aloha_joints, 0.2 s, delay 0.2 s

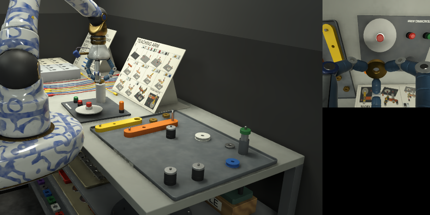R joints -72 35 -37 97 23 57 -35, 399 338 147, 0 -1 -100, 47 88 -1, 35, tips 0 -26 132, 22 13 132, -22 13 132. Torso joints 589. Base. Camera -49 -955 499, 47 82 -32, 87 -49 3
[-1.253, 0.608, -0.638, 1.689, 0.409, 0.991, -0.608, 0.25, 0.000, -0.026, 0.132, 0.022, 0.013, 0.132, -0.022, 0.013, 0.132, 0.589, 0.000, 0.000, 0.000]

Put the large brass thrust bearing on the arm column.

[-1.220, 0.766, -0.589, 1.280, 0.422, 1.219, -0.452, 0.15, 0.000, -0.020, 0.129, 0.014, 0.008, 0.127, -0.013, 0.008, 0.128, 0.589, 0.000, 0.000, 0.000]
